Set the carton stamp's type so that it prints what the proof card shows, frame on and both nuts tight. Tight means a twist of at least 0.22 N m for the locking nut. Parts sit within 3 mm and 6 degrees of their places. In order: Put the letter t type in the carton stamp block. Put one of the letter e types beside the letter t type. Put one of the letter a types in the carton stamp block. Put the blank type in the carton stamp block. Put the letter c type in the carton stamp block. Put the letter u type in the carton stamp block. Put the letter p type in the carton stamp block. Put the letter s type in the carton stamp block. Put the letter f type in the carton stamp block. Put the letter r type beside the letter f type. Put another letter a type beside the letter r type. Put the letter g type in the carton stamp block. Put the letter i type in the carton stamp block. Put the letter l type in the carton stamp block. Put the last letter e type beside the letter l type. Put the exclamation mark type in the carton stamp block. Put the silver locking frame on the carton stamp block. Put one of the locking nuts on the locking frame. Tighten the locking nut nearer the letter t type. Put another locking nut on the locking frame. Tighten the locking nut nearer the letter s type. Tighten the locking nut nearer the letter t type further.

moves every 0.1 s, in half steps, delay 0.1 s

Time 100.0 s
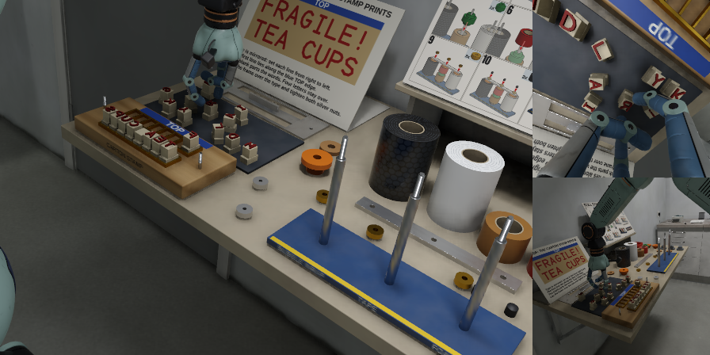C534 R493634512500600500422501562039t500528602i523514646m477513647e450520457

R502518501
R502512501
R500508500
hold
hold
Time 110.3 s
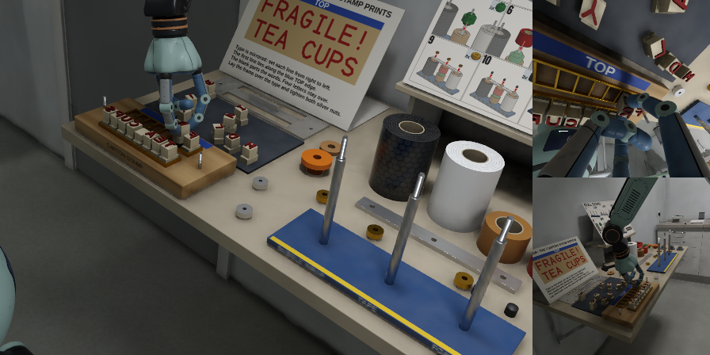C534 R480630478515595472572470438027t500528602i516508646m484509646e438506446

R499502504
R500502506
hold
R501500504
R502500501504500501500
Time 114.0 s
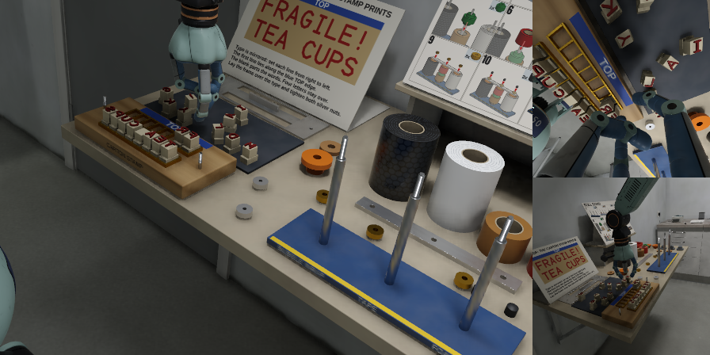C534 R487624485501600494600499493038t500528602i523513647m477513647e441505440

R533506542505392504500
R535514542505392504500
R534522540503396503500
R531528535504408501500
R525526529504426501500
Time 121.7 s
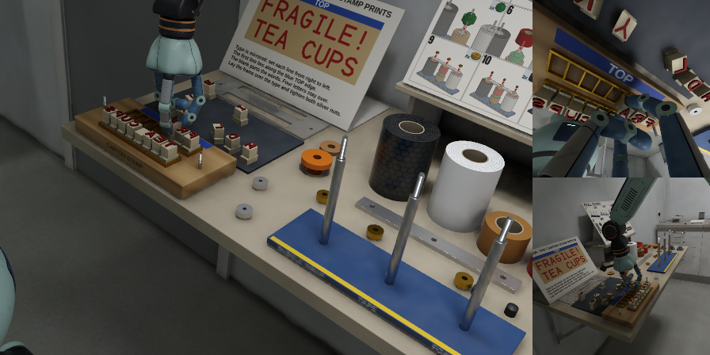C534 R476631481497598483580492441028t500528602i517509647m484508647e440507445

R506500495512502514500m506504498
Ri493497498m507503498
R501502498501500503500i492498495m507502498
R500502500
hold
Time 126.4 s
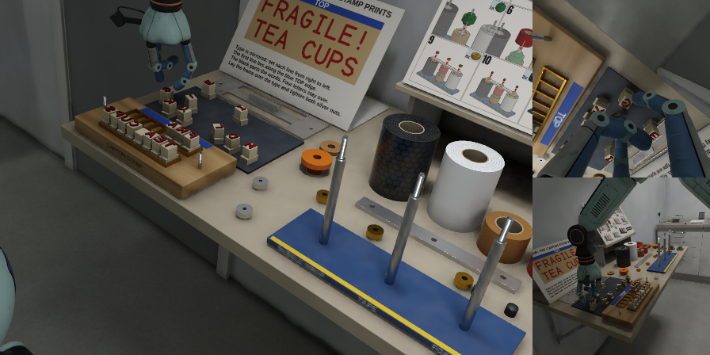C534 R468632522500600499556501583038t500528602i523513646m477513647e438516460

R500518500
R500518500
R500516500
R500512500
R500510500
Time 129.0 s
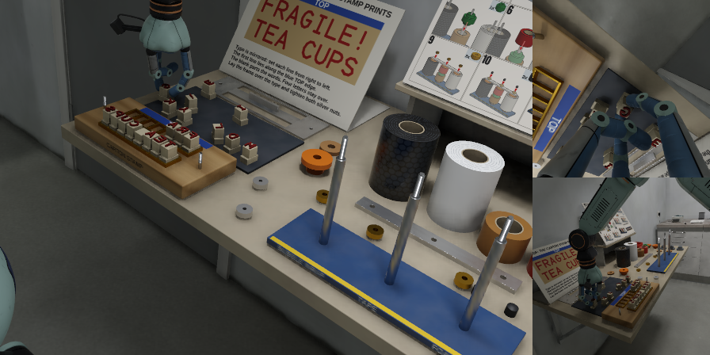C534 R468635521500600499555501583026t500528602i516507647m484508647e439517461

R502462480496528499500
R505470462492554498500
R505482443487578494500
R507492431486594491500
R507496425485602487500
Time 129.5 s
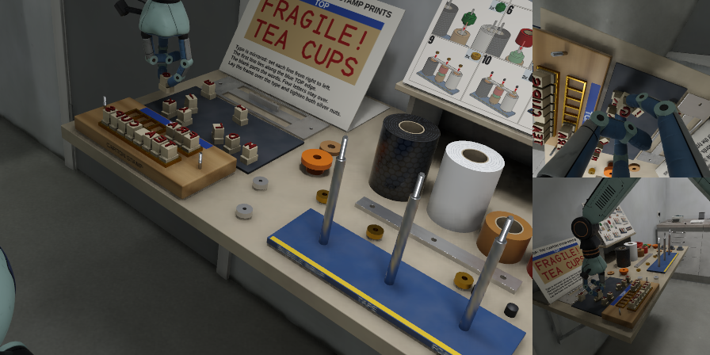C534 R468626513501600494582503557026t500528602i516507647m484508647e437512455

R510498421486608483500
R509500423487606481500
R507506429488598479500
R507508437489586480500
R504510453493564483500
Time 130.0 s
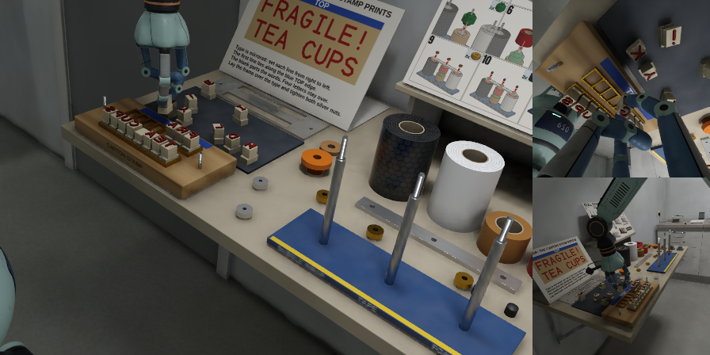C534 R470626493504598480593489466026t500528602i516507647m484508647e436507448

R503510471495540488500
R502506488497518495500
hold
R500500500498500499500
hold
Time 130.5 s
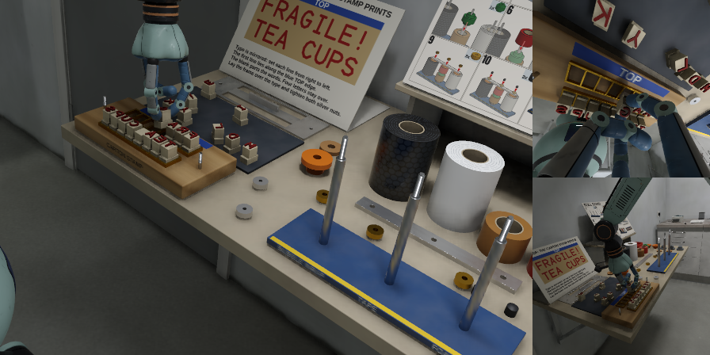C534 R471628485505597475575480437026t500528602i516507647m484508647e436506447

hold
R500500500500500500500
R503504499501504503500
R505506497501508504500
R507508498
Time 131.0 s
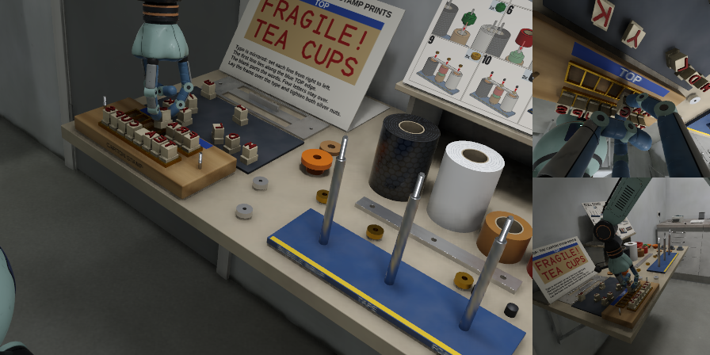C534 R471628485504597474575480437026t500528602i516507647m484508647e437507448

R505508497
R501508498500502500500
hold
R499504502
hold
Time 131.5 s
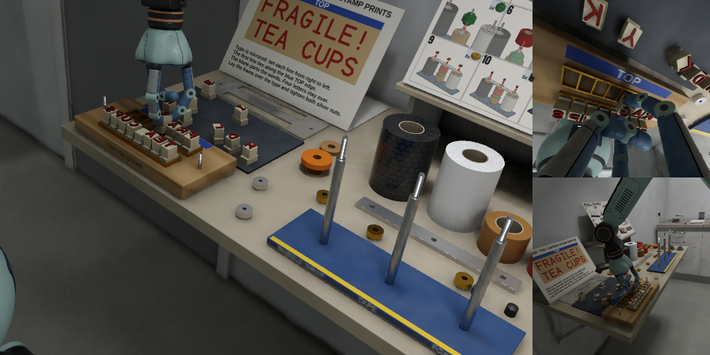C534 R472630485502597474573481434026t500528602i516507647m484508647e438508448

R497502503
R499500504
R501500504
R501500504
R501502503504500501500
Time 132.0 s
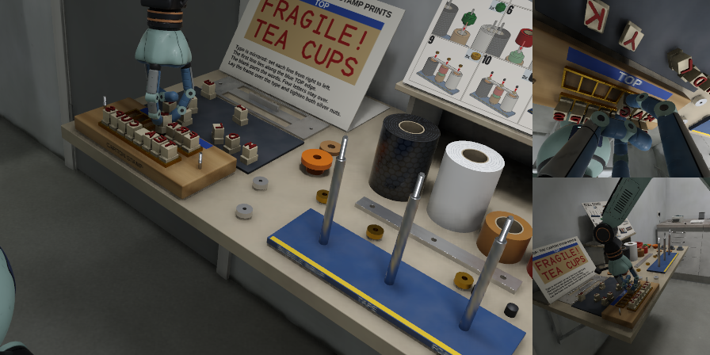C534 R472630485502597474573481434026t500528602i516508647m484508647e438508449

R503502499510500503500
R504502495515500505500i499501500m502501500
R505504491518500510500i499502500m503501499
R505504491519500514500i498502500m504502499
R507502492519502519500i496502499m506501498
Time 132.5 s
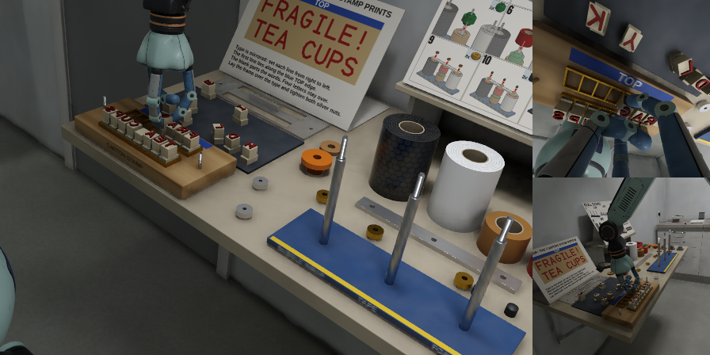C534 R472631485498599484574490433028t500528602i516508647m483509647e439507446

R506500494514502515500i494501498m507500497
Ri493500497m508498496
hold
R500502500
hold
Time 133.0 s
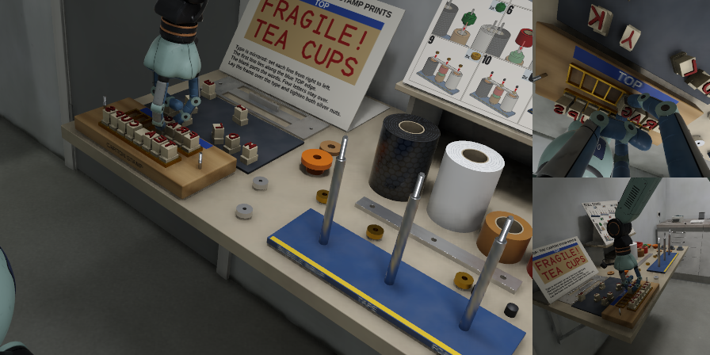C534 R473631484489599494573504432028t500528602i517510647m484510646e441506443

hold
Ri508505500m493504500
Ri507504499m493504499
Ri507504498
Ri506503500m494503500
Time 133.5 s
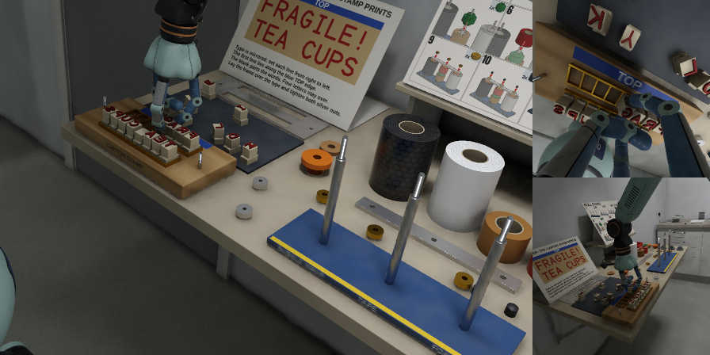C534 R473631484489599493573504432033t500528602i520512646m481511646e441506443

Ri502501501m498501501
Ri500500501
hold
hold
hold
R500492500
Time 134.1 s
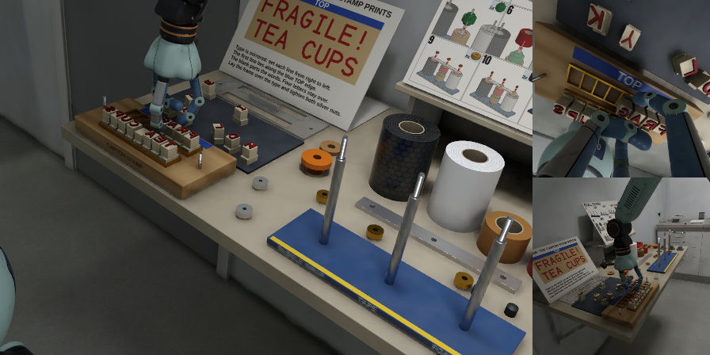C534 R473631484489599493573504432039t500528602i524514646m477514646e441506443

R500484500
R500478500
R500476500
R503480503502496501500
R508486507502490501500
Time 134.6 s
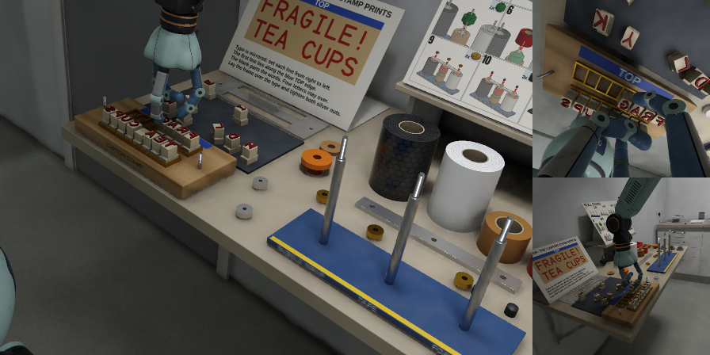C534 R473627484489599494573504432039t500528602i524514646m477514646e439504441

R523494520504470499500
R539498535507448498500
R556502549509424499500
R568504559511408497500
R575510563512402495500
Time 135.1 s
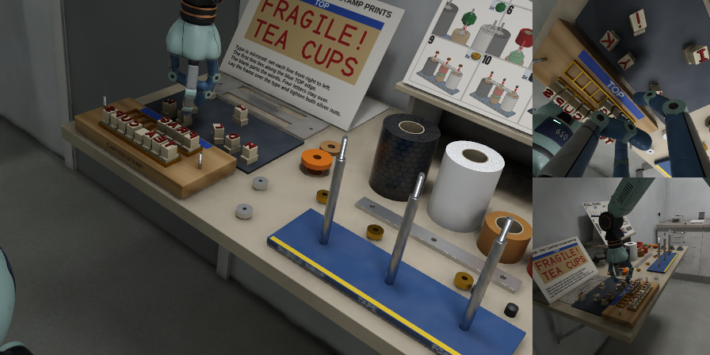C534 R483626492492600495596507473039t500528602i524514646m477514646e443507444

R573516562510402495500
R569522561510406495500
R564524556508414494500
R548520540506434494500
R530516526504458495500
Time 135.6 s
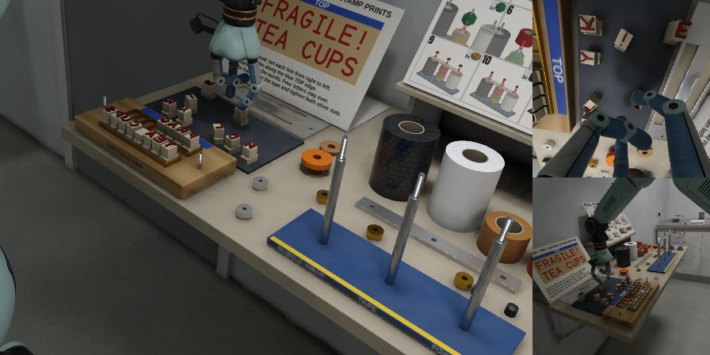C534 R502631508498600498584503554039t500528602i524514646m477514646e453520454

R513508512503480497500
hold
hold
hold
hold
R500504500
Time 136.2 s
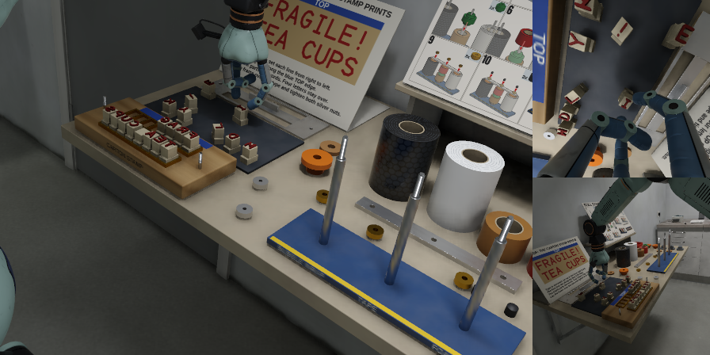C534 R504632510500600500576500565039t500528602i524514646m477514646e455523456

R501510498498500499500
R501516498
R500518500
R500518500
R500516500
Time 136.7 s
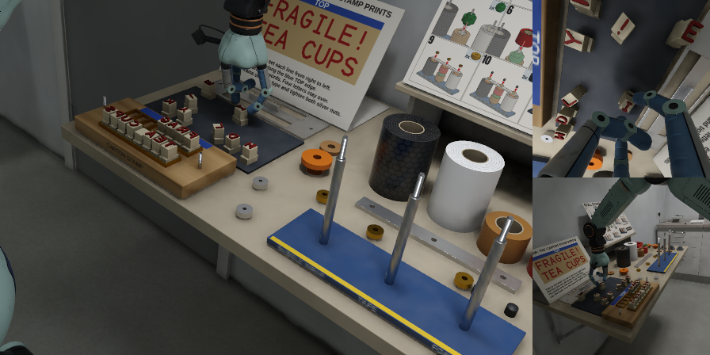C534 R505635510500600499576501565039t500528602i524514646m477514646e455525457

R500512500
R500508500
R500504500
R500502500
hold
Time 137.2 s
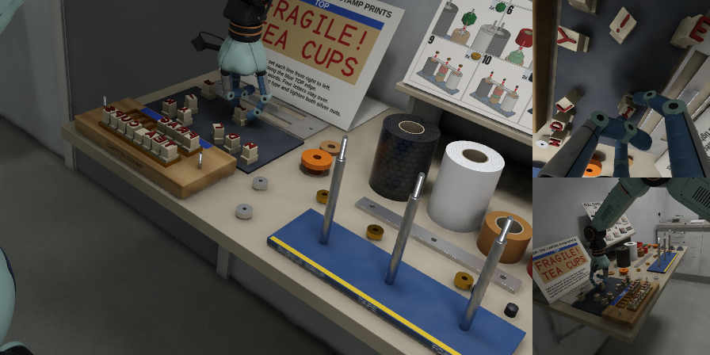C534 R505638510500600499576501565039t500528602i524514646m477514646e456526458

hold
Ri492495500m508495500
hold
hold
Ri496498500m504498500
Ri496498500m504498500
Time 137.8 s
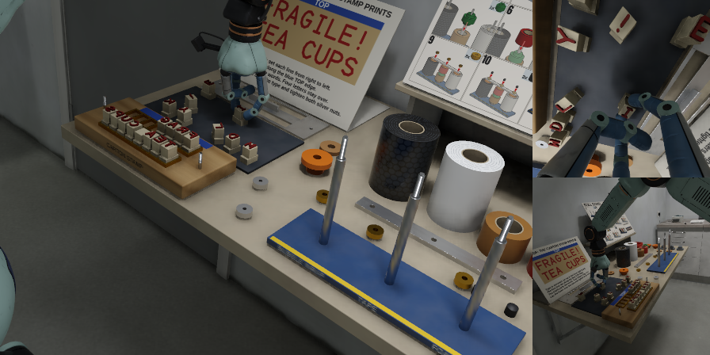C534 R505638510500600499576501565029t500528602i517510647m483510647e456526458

Ri494498499m505498499
Ri492497499m507498499
Ri491497498m508498498
Ri490498497m509498497
Ri489498495m510498495
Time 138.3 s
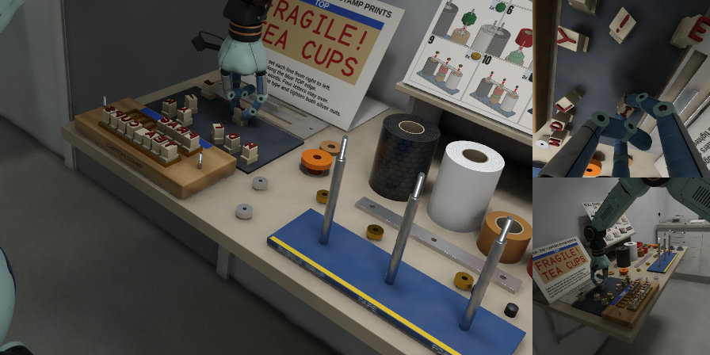C534 R505638510500600499576501565027t500528602i516508648m484508648e456526458

hold
hold
hold
hold
R489494495498510499500
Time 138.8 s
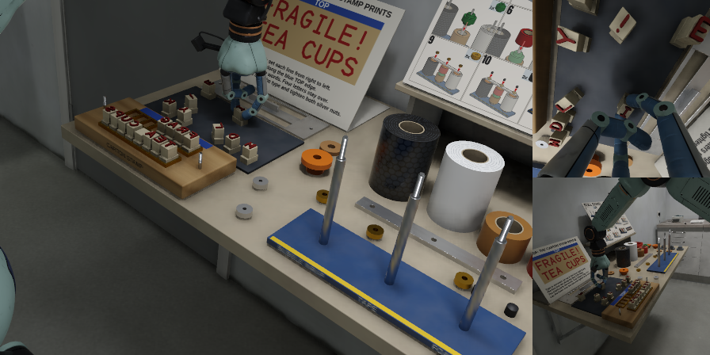C534 R505638510500600499576501565026t500528602i516508647m484508647e456526458

R477484487496524499500
R459470477492546498500
R441460467489566496500
R424456460486580491500
R419456456485586489500
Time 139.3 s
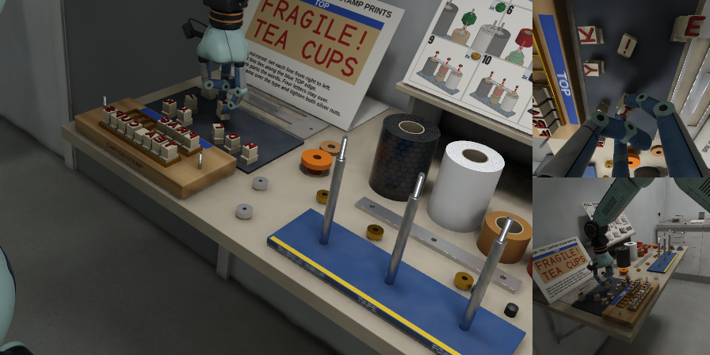C534 R494631504501600493595501530026t500528602i515508647m484508647e450519455

R418460454485588487500
R420468454486586485500
R423480457487582481500
R430492462489574482500
R450498472491554487500
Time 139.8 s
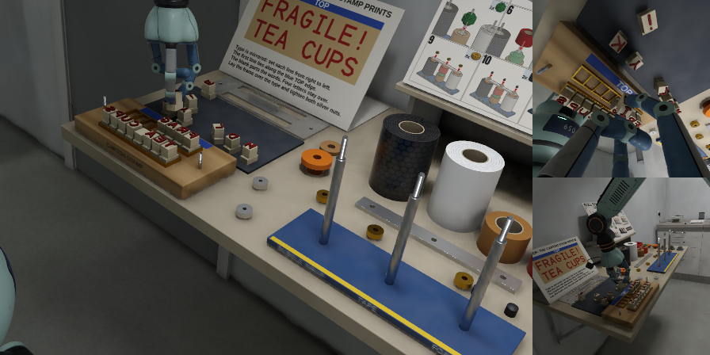C534 R473623492505597478588485455026t500528602i515508647m484508647e437507448

R470500482496534492500
R485506493497516497500
R494510498
R500516500
R502520501
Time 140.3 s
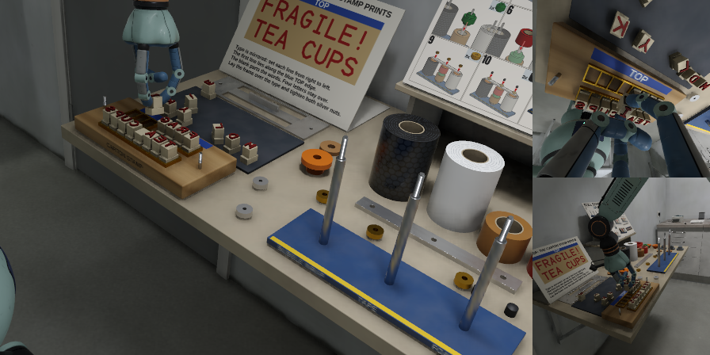C534 R467624489505596474575479438026t500528602i515508647m484508647e434505447

R502520501
R500514500
hold
R500502500
hold
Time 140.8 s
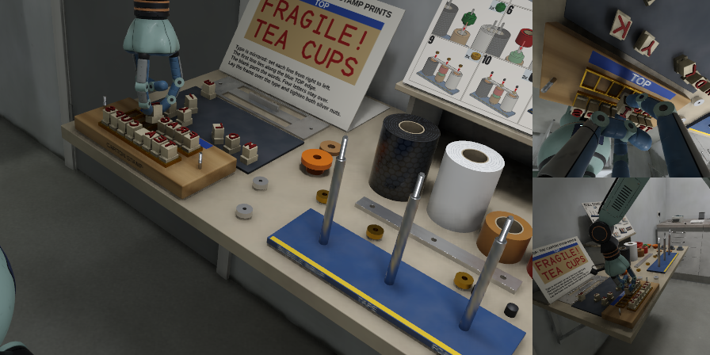C534 R467628489505596474575479438026t500528602i515508647m484508647e435507449

hold
R500500500502500501500
R503504499
R505508497504502501500
R506508495504502501500
R503506497
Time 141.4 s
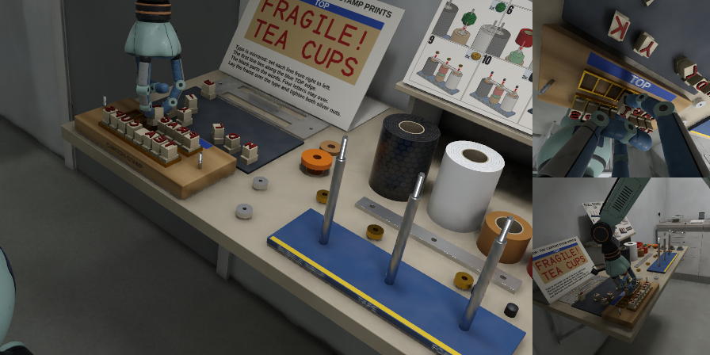C534 R467629489504597476575481437026t500528602i515508647m484508647e436507449

R501506498
R498506499
R497504501
R497502503
R499500504
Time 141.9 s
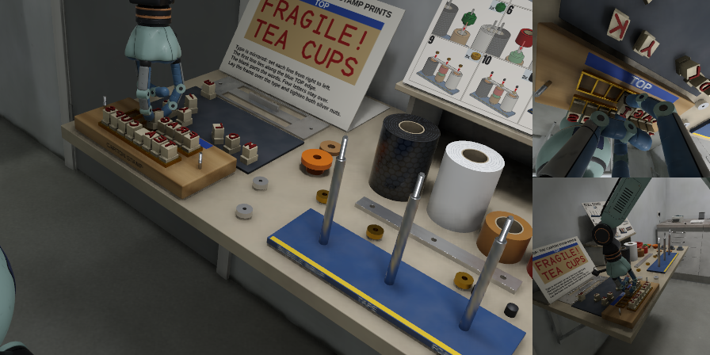C534 R467630488504597476575481437026t500528602i515508647m484508647e436507449

R501500504
R501500504
R501502504
R502502501504500501500
R503502497510500503500
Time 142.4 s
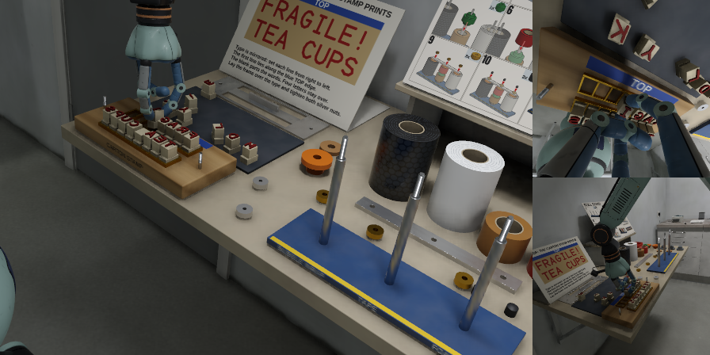C534 R467630489504597477575481437027t500528602i515508647m484508647e436508450

R502502494515500507500
R504504493520500510500
R507504492521502515500
R507502490517502518500
R506500494512500514500
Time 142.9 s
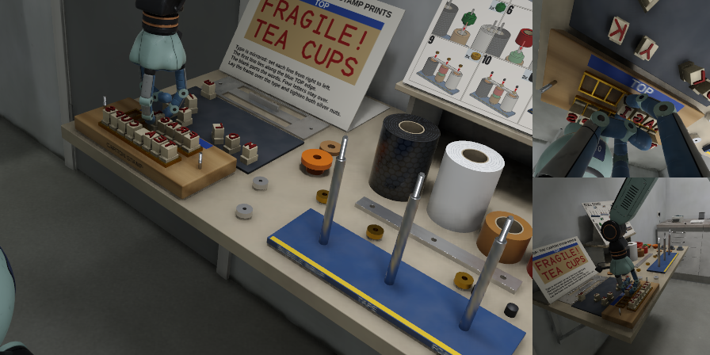C534 R468631488495600492575498434026t500528602i515508647m484508647e437505445

R504500499506500506500
hold
R500500500
Ri502501500m498501500
Ri507504499m493504499
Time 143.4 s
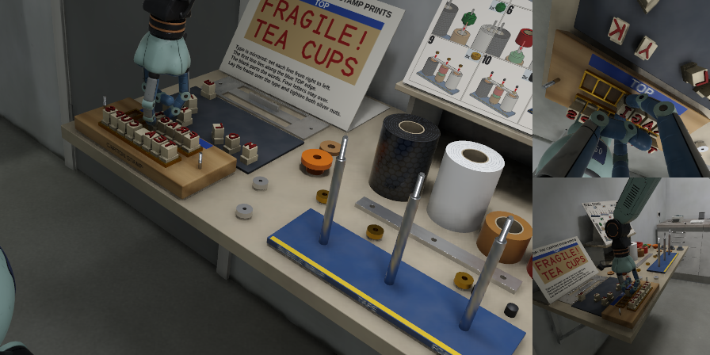C534 R468631487490599496575505434027t500528602i515508647m483508647e439505443

hold
Ri507504499m494504499
Ri504503500m496503500
Ri502502501m499502501
Ri500501501
hold
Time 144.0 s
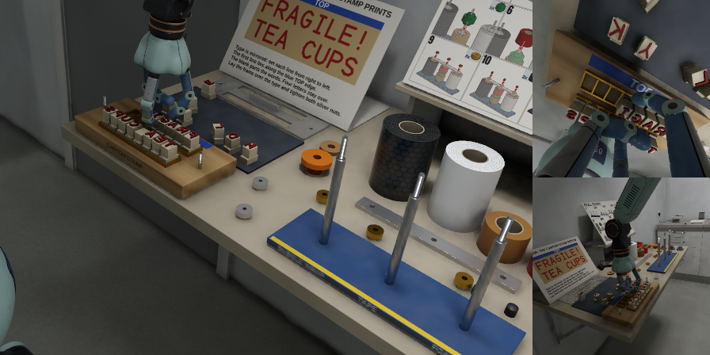C534 R468631487490599496575504434039t500528602i523513647m476513646e439505443

Rm501500500
hold
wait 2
R500494500
R500484500
R502476501500498500500
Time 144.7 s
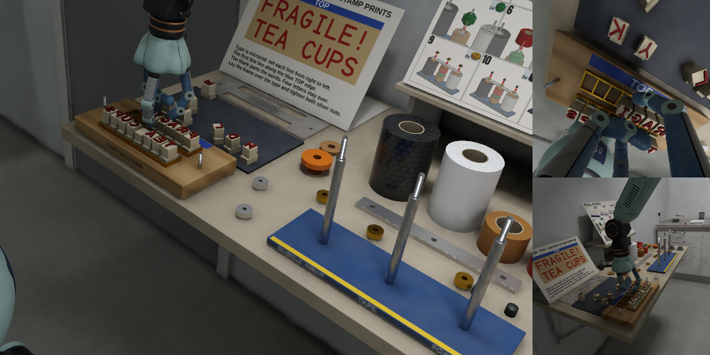C534 R468631487490599496575504434038t500528602i523513647m476513647e439505443

R506472502500494500500
R518474503503480499500
R532480506505466497500
R546490508505450497500
R555502511506438495500
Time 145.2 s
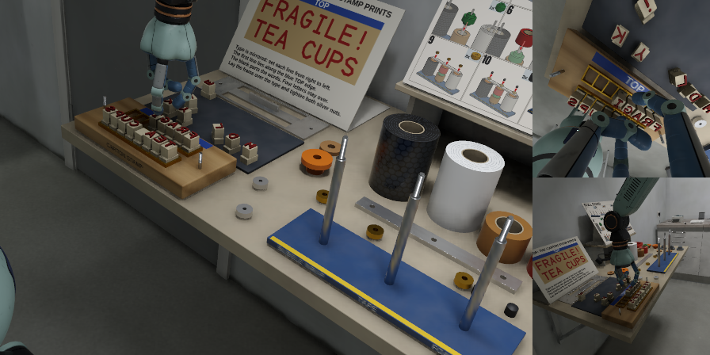C534 R472624488492600497584505446038t500528602i523513647m476513647e437503440

R560514510506434495500
R559522512506436495500
R557528511506436494500
R551528510506442494500
R538522505504458495500
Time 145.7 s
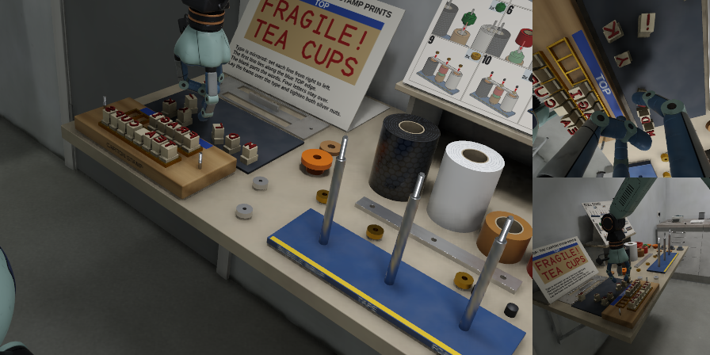C534 R488628491497600498600503502038t500528602i523513647m477513647e445509444

R524514503501474496500
R510506503501486498500
R502504501
hold
hold
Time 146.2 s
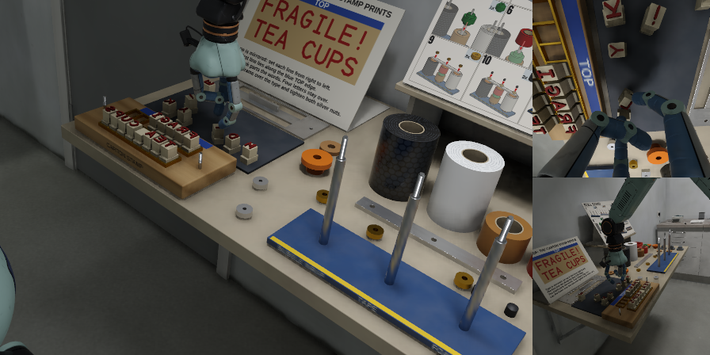C534 R494632492499600500597501525038t500528602i523513647m476513647e448512446

R500504500
R498508499500498500500
R498512499
R500514500500498500500
R500514500
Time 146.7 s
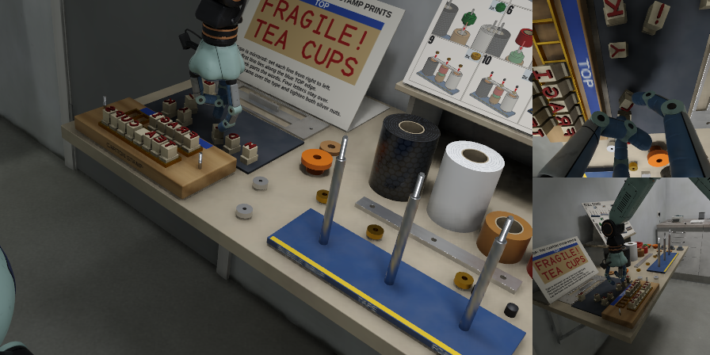C534 R493633492499600499597501526038t500528602i523513647m476513647e449512447

R500512500
R500510500
R500508500
hold
hold
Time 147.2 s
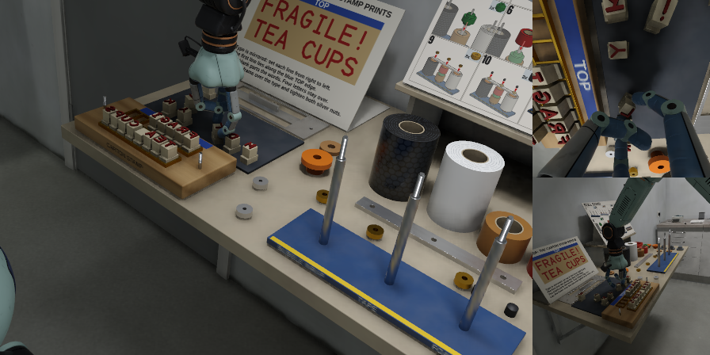C534 R494637492499600499597501526038t500528602i523513647m476513647e450514448

hold
Ri492496500m508496500
hold
hold
Rm504498500
Ri497498499m505498499
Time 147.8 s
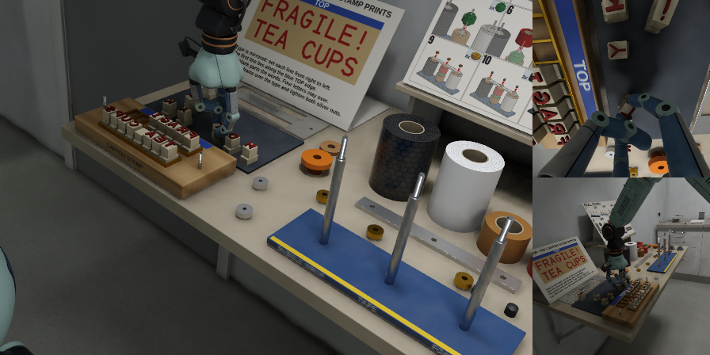C534 R494637492499600499597501526029t500528602i517510647m483510647e450514448

Ri495497498m507497499
Ri494497497m508496497
Ri492497496m509496497
Ri490498496m509497496
Ri489500495m510499495
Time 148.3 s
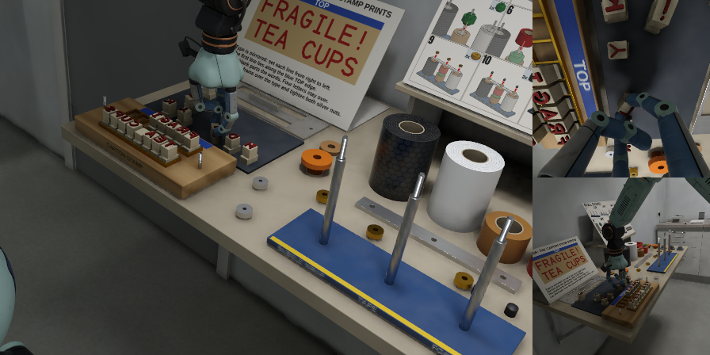C534 R494637492499600499597501526027t500528602i517507647m484507647e450514448

hold
hold
R500492500
R500484500
R498472499500502500500
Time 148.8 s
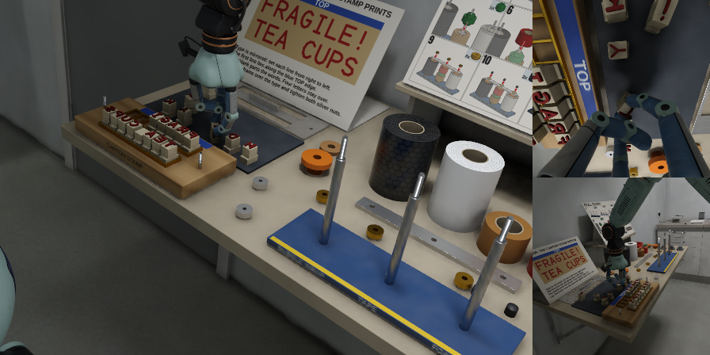C534 R494636492499600499597501526026t500528602i516508646m484507646e449513448

R492462500498508499500
R472456502492524498500
R451456504489542496500
R432458504485558493500
R422466503482570490500
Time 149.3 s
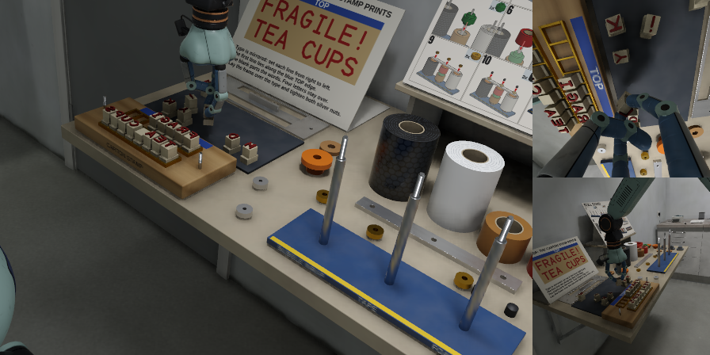C534 R488626492501600495600500509026t500528602i516508646m484507646e443508445

R417480504483574488500
R417490504483572486500
R426498502485564487500
R443500503487550488500
R466508502492532491500
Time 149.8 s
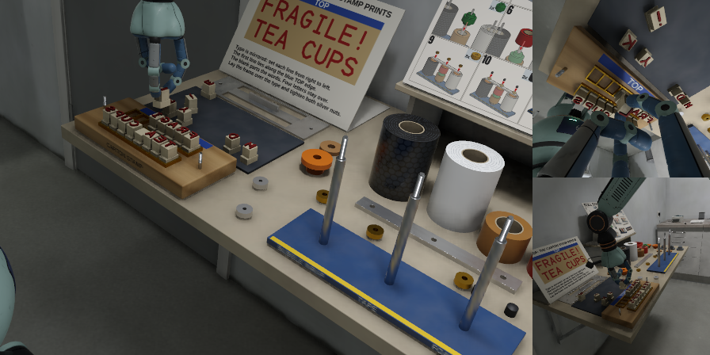C534 R467621493504598479585485449026t500528602i516508646m484507646e434505446

R483516501497516495500
R494520500
R500522500
R500520500
R500514500
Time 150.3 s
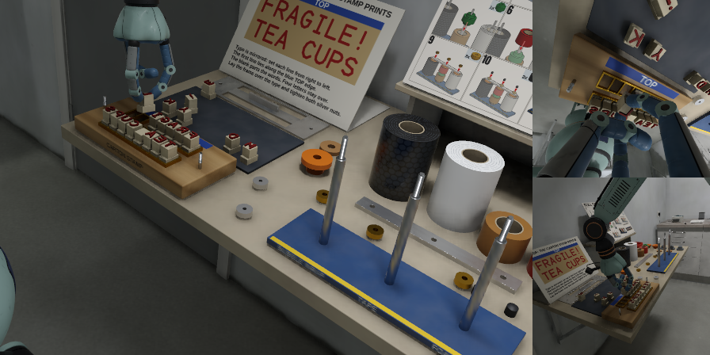C534 R462625493505597474575479438026t500528602i516508646m484507646e433506450

R500508500
hold
hold
hold
R501502498497498501500
R503506497495494503500
